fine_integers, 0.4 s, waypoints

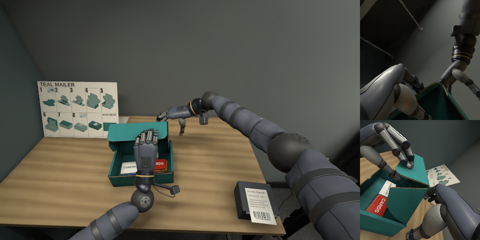R 655 60 1027, 2 31 -95, 7 95 31, 88, tips 15 -5 124, 21 98 125, 4 99 125, -12 98 122, -27 98 106. L 566 108 1090, 100 3 -3, -3 8 -100, 45, tips 8 10 123, 21 -50 126, 5 -51 126, -13 -48 121, -28 -48 109. Base. Camera 134 2 1518, 77 2 -64, 3 -100 0
65495,5982,102733,1139,30891,4932,8841,1493,-483,12411,2110,9841,12544,400,9875,12503,-1215,9835,12208,-2740,9752,10587,56621,10824,108961,-11795,12481,-11155,4513,782,950,12307,2108,-5049,12559,468,-5077,12550,-1324,-4836,12100,-2836,-4775,10883,0,0,0

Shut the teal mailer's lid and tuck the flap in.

64369,5785,102346,1367,30874,4940,8948,1513,-453,12420,2115,9907,12488,390,9884,12504,-1211,9821,12189,-2754,9837,10563,55649,10792,107463,-12673,13030,-10870,4298,747,1002,12306,2123,-5150,12560,472,-4949,12512,-1333,-4729,12060,-2878,-4753,10878,-28,0,2
